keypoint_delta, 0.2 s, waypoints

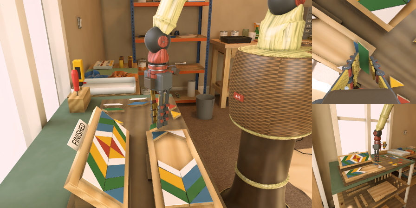R 4 360 761, 0 100 1, -67 -1 75, 27. Base. Camera 445, 0 37 93, 100 1 0

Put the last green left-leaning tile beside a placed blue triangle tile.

R508505460499500507502500489 B500500500
